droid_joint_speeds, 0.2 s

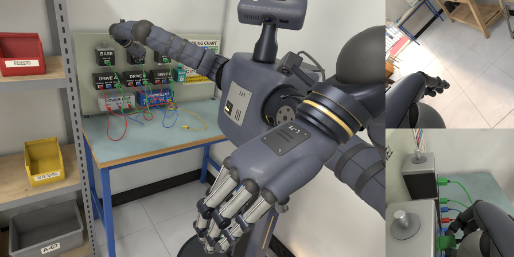R joints 112 23 104 61 14 72 -42, 300 -768 336, -7 -58 -81, -97 23 -7, 3, tips 6 37 122, 16 64 126, 7 45 62, -10 43 56, -22 42 50. L joints 6 83 42 112 88 -102 17, 389 473 430, 0 -1 -100, -100 0 0, 96, tips 15 12 123, 21 -106 124, 4 -106 125, -13 -107 122, -28 -104 102. Torso joints 742. Base. Camera 553 658 666, -36 -81 -46, -93 36 9

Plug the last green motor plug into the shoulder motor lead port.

[-0.03, 0.06, 0.00, -0.13, 0.02, 0.14, 0.08, 1.00, 0.000, 0.000, 0.000, 0.000, 0.000, 0.000, 0.000, 0.000, 0.000, 0.000, 0.000, 0.000, 0.000, 0.000, 0.000, 0.00, 0.01, -0.01, 0.00, 0.00, 0.01, 0.00, 0.00, 0.000, 0.000, 0.000, 0.000, 0.000, 0.000, 0.000, 0.000, 0.000, 0.000, 0.000, 0.000, 0.000, 0.000, 0.000, 0.000, 0.000, 0.000, 0.00]
